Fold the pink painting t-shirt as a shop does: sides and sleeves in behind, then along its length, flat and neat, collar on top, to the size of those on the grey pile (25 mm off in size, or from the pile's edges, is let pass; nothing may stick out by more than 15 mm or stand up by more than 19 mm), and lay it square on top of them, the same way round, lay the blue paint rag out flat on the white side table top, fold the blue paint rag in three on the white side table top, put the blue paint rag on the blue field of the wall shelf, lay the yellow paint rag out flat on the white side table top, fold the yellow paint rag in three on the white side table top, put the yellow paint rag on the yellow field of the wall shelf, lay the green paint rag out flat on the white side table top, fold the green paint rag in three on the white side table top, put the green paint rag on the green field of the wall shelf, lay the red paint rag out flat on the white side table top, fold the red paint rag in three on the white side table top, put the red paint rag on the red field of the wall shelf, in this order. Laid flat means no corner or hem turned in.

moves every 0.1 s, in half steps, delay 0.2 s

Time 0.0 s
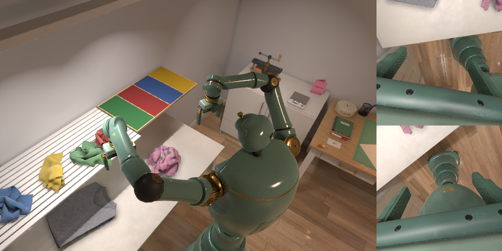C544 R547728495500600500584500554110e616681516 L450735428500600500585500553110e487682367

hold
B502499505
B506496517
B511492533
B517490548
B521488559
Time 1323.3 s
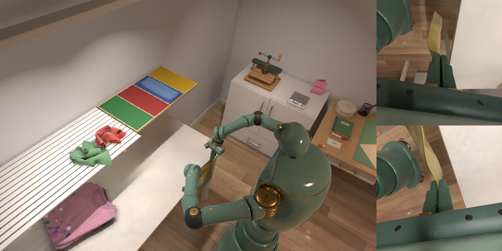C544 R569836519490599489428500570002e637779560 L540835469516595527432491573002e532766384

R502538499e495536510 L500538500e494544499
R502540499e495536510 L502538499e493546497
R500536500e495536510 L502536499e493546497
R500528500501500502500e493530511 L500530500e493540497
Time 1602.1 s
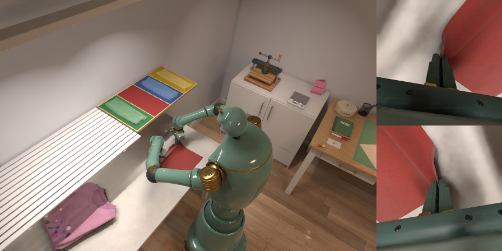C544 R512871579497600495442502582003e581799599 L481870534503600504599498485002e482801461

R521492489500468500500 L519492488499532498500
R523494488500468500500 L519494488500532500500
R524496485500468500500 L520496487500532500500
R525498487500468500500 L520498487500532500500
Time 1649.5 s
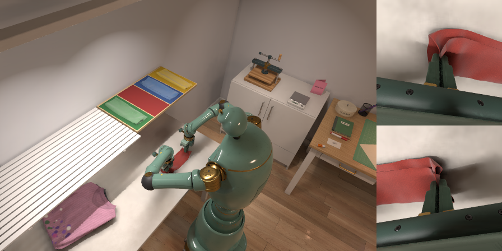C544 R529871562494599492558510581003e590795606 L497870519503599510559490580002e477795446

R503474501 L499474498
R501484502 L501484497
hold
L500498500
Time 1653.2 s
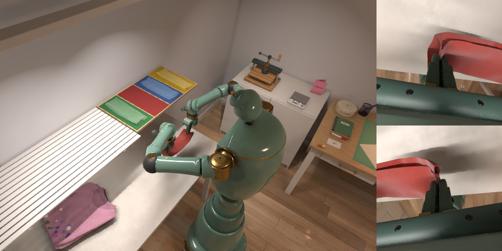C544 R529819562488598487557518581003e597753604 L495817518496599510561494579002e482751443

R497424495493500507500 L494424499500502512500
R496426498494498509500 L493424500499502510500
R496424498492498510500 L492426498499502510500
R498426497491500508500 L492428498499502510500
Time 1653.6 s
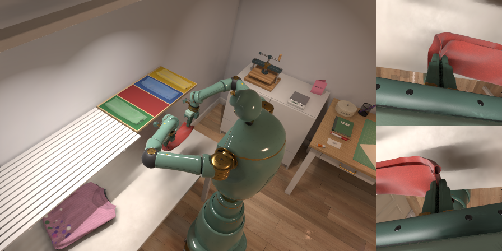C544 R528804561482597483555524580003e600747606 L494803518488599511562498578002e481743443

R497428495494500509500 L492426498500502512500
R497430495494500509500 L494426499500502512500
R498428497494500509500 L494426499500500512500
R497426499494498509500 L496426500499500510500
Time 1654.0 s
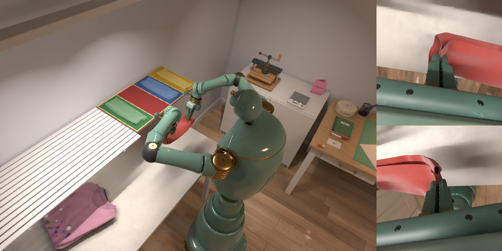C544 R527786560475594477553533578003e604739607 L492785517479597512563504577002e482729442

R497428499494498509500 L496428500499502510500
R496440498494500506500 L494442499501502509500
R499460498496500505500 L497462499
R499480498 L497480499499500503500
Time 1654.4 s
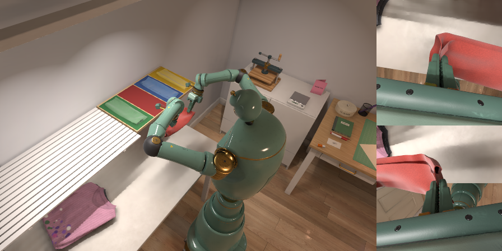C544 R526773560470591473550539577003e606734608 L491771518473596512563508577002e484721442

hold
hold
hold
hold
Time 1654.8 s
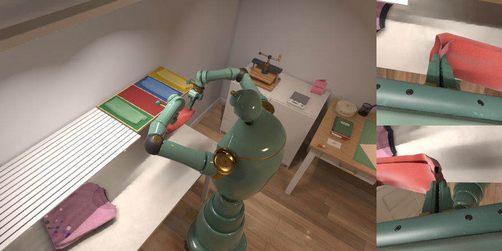C544 R526769560468591472550541577003e607732608 L490768518471595512563509577002e485717442

R502498499
B500500499
B500502493
B501506481
B502510467
B502513455
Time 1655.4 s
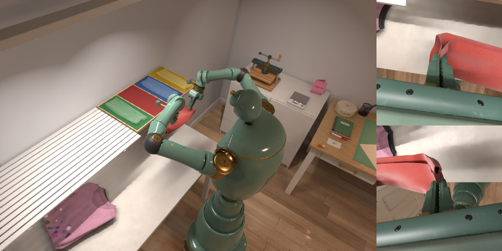C544 R527769561468591472551541576003e608732607 L490768519471595512565509576002e484717443

B503516445
B504518436
L500498500 B504520430
B504522426
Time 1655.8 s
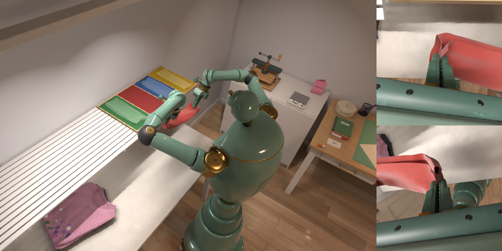C544 R537769567464591478563541566003e625732599 L493768533474595517577509564002e474717459

B504522426
B504521428
B504518435
B503516441
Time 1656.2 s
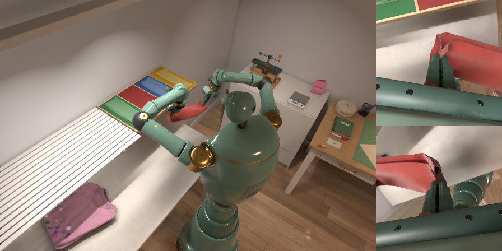C544 R549769573460591486575541552003e640732589 L500768547478595522588509547002e467717476

B502514452
B502511464
B501507477
B500503490
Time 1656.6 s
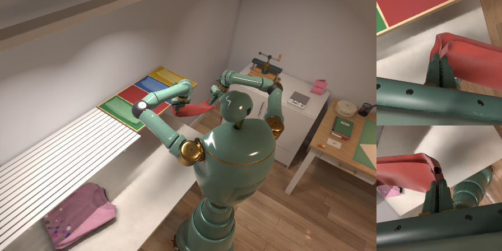C544 R560769576458591493582541539003e653732575 L507768559482595525594510532002e464717495

hold
hold
hold
hold
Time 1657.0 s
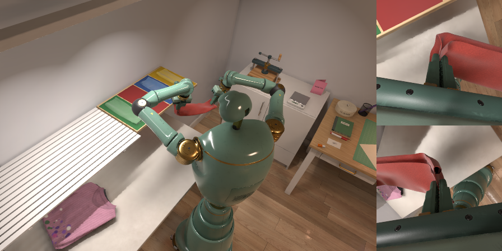C544 R562769576458591494583541537003e656732572 L509768560482595526595510530002e463717500

hold
hold
R489496497499504503500 L489496505501504502500
R475492494498508504500 L472492512501510506500
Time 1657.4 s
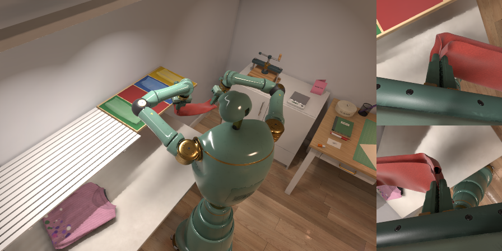C544 R562769576458591494583541537003e656732572 L509768560483595526595509530002e463717500

R456488490497514507500 L452488521503516508500
R440484488497518511500 L438486525504520510500
R434482489496520512500 L431484529505520511500
R433480490496520512500 L432484531505520511500
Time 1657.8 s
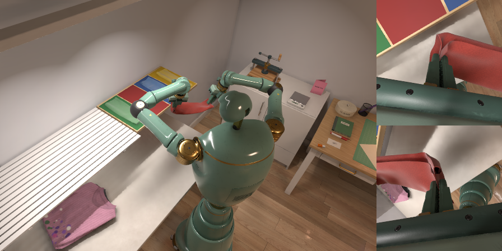C544 R555767575454589496584545530003e652731573 L501766564481594529597513521002e461719498

R434480489496518512500 L435480531505522511500
R434482489496520512500 L434480530505522511500
R435482486496520512500 L435480529506522513500
R433482487497520514500 L434482530506522513500
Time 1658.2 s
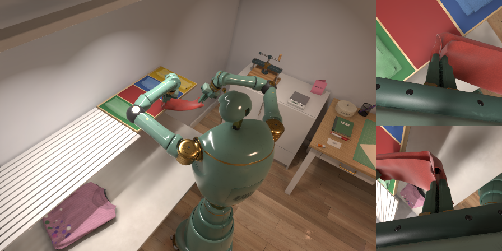C544 R539763572446584501583553514003e640728574 L484762571478591535598522504002e456724493

R435484491497520514500 L435484531503520512500
R435484494496520512500 L434486534503522512500
R432490497496520512500 L438494536506522513500
R432496500497520514500 L439502538506522513500
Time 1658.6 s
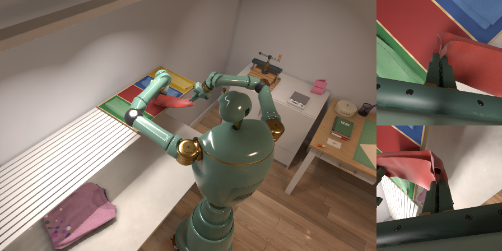C544 R524760570439579507580561500003e629726574 L470758579477588541595530488002e455728492

R431502503497520514500 L444504542506524513500
R428506505497522514500 L446506545506524513500
R427508508497522514500 L445510544506522513500
R427508508497522514500 L445512544506524513500
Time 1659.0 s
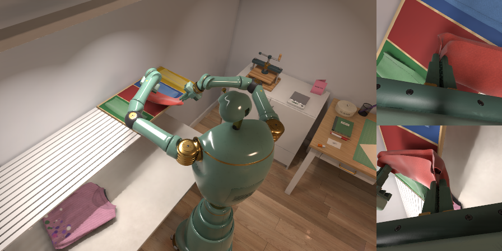C544 R508760571434574514573567486003e616727572 L456760588477585548588539473002e455733494

R427508508494522513500 L443510545506524513500
R427508508497520514500 L443508545507524512500
R429508511497520514500 L446508545507524512500
R434510511497522514500 L450510545506522513500
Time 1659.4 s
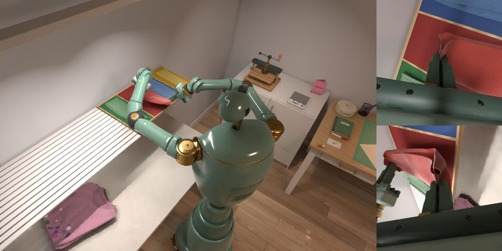C544 R494762572431569521564572474003e606728569 L445762596478582554580546461002e456737497

R438520510497518511500 L455518545505518511500
R444528512498512508500 L457524541505512508500
R458528512 L469526529503506505500
R477522512 L483522518
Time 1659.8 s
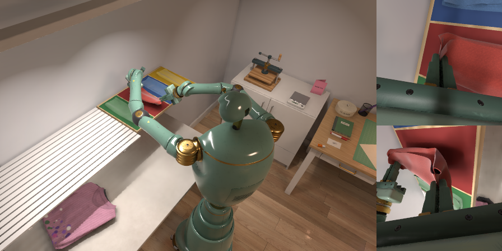C544 R478767575429564529554576463003e590734562 L432767606481578559568554451002e464739507

R492512505501502502500 L494510509
hold
L503498501
hold
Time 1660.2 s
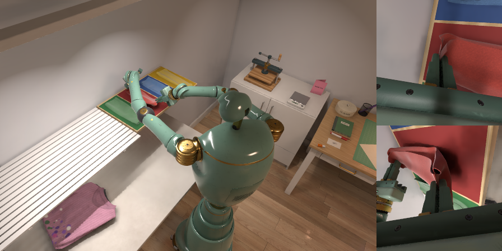C544 R475770577429563530552577463003e587737560 L430770609481578560568555451002e467739510

hold
hold
R503498501
L503496501
R502498499
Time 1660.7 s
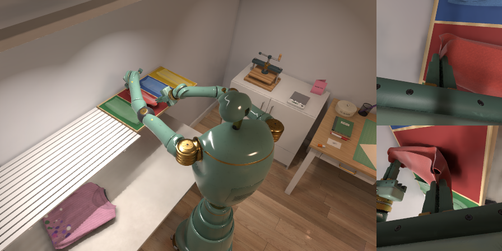C544 R475770577429563530552577463003e587737560 L430770609481578560568555451002e467739510

hold
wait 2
R503504498 L499506498
R505512497 L498512497
R505516497 L498514497
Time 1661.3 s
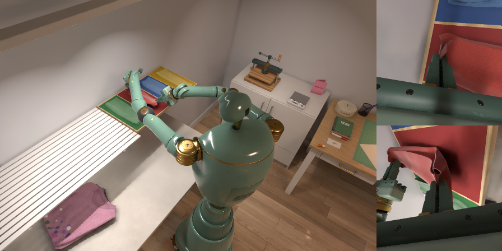C544 R475770577429563530552577463003e587737560 L430770609481578560568555451002e468739510

R504516495 L499514498
R504516495499498498500 L499514498
R503516498497498495500 L501514497
R502516499 L502516499
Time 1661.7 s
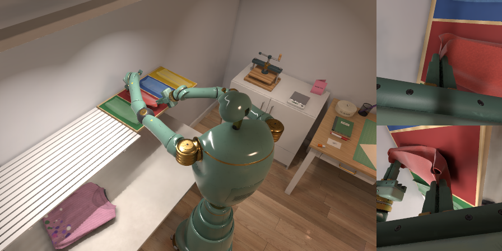C544 R476773576429563530552577463003e588738560 L430773609481578560568555451002e467741510

R499514498496500498500 L500516500
R500508500496500498500 L500510500
hold
hold
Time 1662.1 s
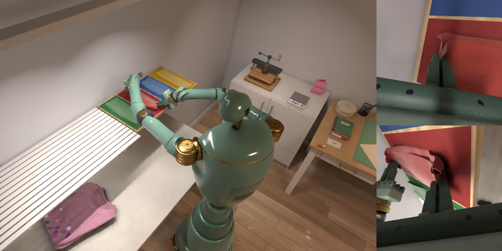C544 R476777576430566528554574461003e587740560 L430777609481578560568555451002e467743509

hold
hold
hold
L499498498
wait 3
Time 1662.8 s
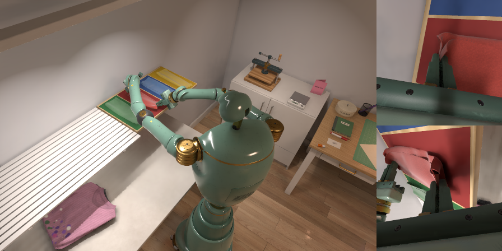C544 R476777576430566528555574461003e587740560 L430777609481578560568555451002e466743509

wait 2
R502508499497500495500 L503506501
R500514500494500490500 L502514503501500502512
R499512498491498489500 L494510506503500505500
R502506499491498489500 L486500508506500510509
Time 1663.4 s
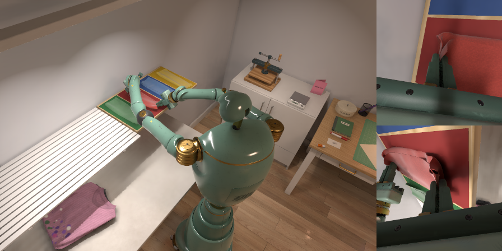C544 R476778577432568527557572460003e586741559 L430778609481578560568555451002e466744509

R502502499492498491500 L482496513508500514500
R501500497493498493500 L481498514511498517500
R501500497494498494500 L479500515512498519500
R502500499495500496512 L478500514511498517500
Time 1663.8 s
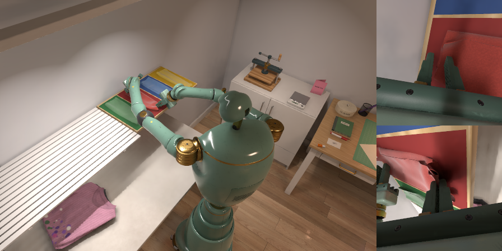C544 R476780577437575521562565456003e583741557 L427778611474573564563563454020e467745509

R507498496 L485502510
R512496493499500498503
R520496490e521488518 L498502501499500503500
R522500486500500500497
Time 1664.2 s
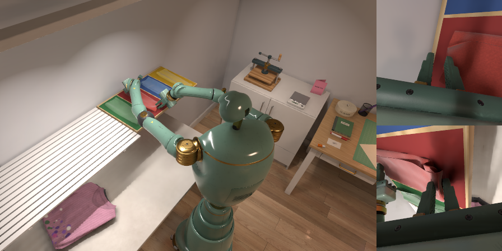C544 R477780576439577519564562454018e582741556 L423778614467566567557571459020e467746510

R526502481 L500502500500500500500
R529502479500500500497
R530504477
R530502477500498500509 L502500499
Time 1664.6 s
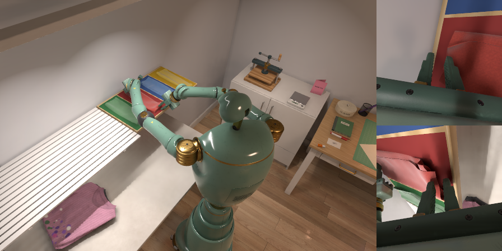C544 R483780572439577519564562454012e589738561 L423778614467566568557571459020e467747510

R525486480 L502484499
R521466485499500498507 L503462498500500500507e496476498
R521444485 L516436483
R522432482 L525426468
